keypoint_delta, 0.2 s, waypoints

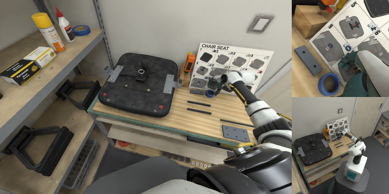R 445 603 554, 0 100 1, -12 -1 99, 72, tips 15 4 124, 24 91 126, 6 91 125, -10 40 66, -22 39 59. Base. Head -20 50. Camera 677, 0 78 63, 100 0 0

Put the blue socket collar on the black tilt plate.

R499501500502500497501499506t500499500i500500500m500500500r500500501l500500500 B500500500
